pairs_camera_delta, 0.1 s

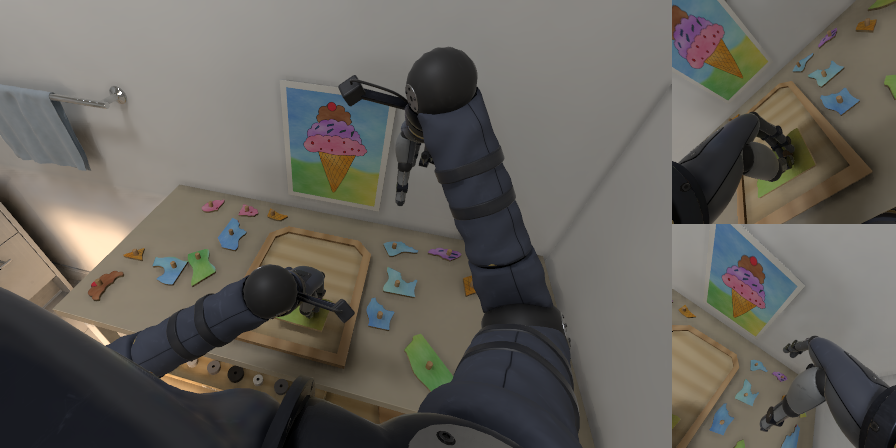R 117 -80 569, -4 73 68, 25 -66 71, 96, tips 15 -12 123, 24 105 124, 6 106 125, -10 40 66, -21 38 60. L -50 170 663, -3 73 69, -30 65 -70, 1, tips 15 -39 124, 24 -54 125, 5 -54 125, -10 -42 56, -22 -42 51. Base. Camera 656, 4 -73 -68

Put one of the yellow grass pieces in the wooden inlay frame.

R: position x=+0 y=+0 z=+0 thumb thumb_x=+0 thumb_y=+0 thumb_z=+0 index index_x=-1 index_y=+0 index_z=+0 middle middle_x=+0 middle_y=+0 middle_z=+0 ring ring_x=+0 ring_y=+0 ring_z=+0 little little_x=+0 little_y=+0 little_z=+0 | L: position x=+23 y=+24 z=-1 rotation rx=+0.1 ry=-1.5 rz=-1.4 grip=-1 thumb thumb_x=+2 thumb_y=-15 thumb_z=-5 index index_x=-3 index_y=+8 index_z=-4 middle middle_x=+0 middle_y=+7 middle_z=-4 ring ring_x=+0 ring_y=+0 ring_z=+0 little little_x=+1 little_y=+1 little_z=+1 | base forward=+0 left=+0 turn_left=+0.0
